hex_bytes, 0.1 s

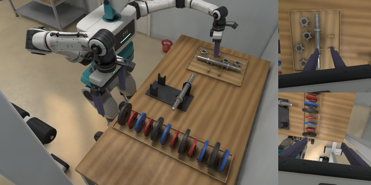R -110 629 508, 0 100 0, -51 0 -86, 128. L 468 857 1051, 16 98 -8, -36 -2 -93, 44. Base. Camera 988, -1 76 65, 100 1 0

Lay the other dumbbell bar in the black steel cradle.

80080080080080080000082879787F80680085CA8D800800800
